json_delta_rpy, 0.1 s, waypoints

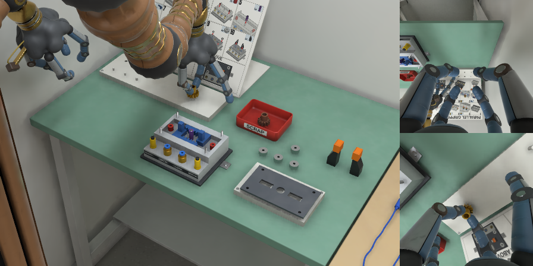R 677 145 58, 0 0 -100, 97 23 0, 12, tips 0 -17 178, 117 0 177, 0 15 178, -116 0 177. L 380 304 221, 46 6 -88, -72 61 -33, 50, tips 0 35 179, 35 0 179, 0 -35 179, -34 0 179. Base. Camera -348 -800 1102, 56 50 -66, 67 -74 0

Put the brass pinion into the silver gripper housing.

{"right": {"position": {"x": -0.2, "y": 0.1, "z": 6.7}, "rotation": {"roll": 0.1, "pitch": -0.1, "yaw": -0.3}, "grip": 0.00, "thumb": {"thumb_x": 0.0, "thumb_y": 13.0, "thumb_z": -7.3}, "index": {"index_x": -0.8, "index_y": 0.0, "index_z": 0.5}, "middle": {"middle_x": 0.0, "middle_y": -19.2, "middle_z": -11.2}, "ring": {"ring_x": 0.1, "ring_y": 0.0, "ring_z": 0.1}}, "left": {"position": {"x": -0.2, "y": -0.5, "z": 0.1}, "rotation": {"roll": -0.1, "pitch": 0.1, "yaw": 0.6}, "thumb": {"thumb_x": 0.0, "thumb_y": -0.3, "thumb_z": -0.8}, "index": {"index_x": -0.2, "index_y": 0.0, "index_z": -0.4}, "middle": {"middle_x": 0.0, "middle_y": 0.2, "middle_z": -0.4}, "ring": {"ring_x": -0.3, "ring_y": 0.0, "ring_z": -0.3}}, "base": {"forward": -0.2, "left": 0.0, "turn_left": 0.0}}
